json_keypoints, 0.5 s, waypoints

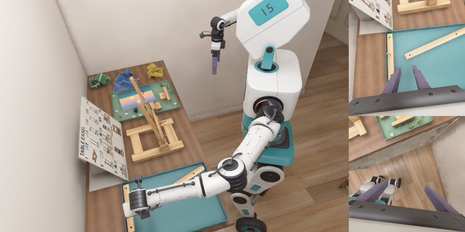R 319 -302 231, 1 0 -100, 0 -100 0, 128. L 479 581 91, 19 -29 -94, -84 -54 0, 42. Base. Camera 169 969 1042, 24 -68 -69, -96 -26 -9
{"right": {"points": [318.2, -301.6, 351.2, 318.9, -227.7, 231.2, 318.8, -375.7, 231.3]}, "left": {"points": [455.9, 615.5, 203.8, 452.5, 564.2, 91.1, 504.6, 597.6, 91.3]}, "base": [0.0, 0.0, 0.000]}

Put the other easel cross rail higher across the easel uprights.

{"right": {"points": [321.4, -302.0, 350.0, 321.5, -228.0, 230.0, 321.4, -376.0, 230.0]}, "left": {"points": [458.5, 615.0, 203.0, 454.4, 563.9, 90.2, 506.6, 597.1, 90.2]}, "base": [58.9, -1.6, -0.058]}
